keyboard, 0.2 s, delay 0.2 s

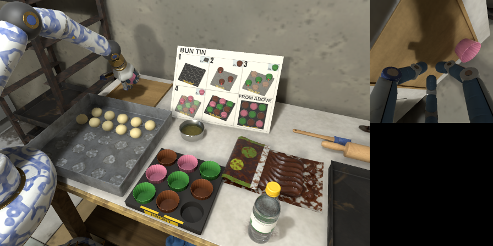R -266 620 1034, 8 86 50, 14 -50 85, 17, tips 0 -16 147, 14 8 147, -14 8 146. Base. Camera 706, -2 64 77, 100 3 0

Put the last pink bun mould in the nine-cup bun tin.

> a13 w40 i1 e3
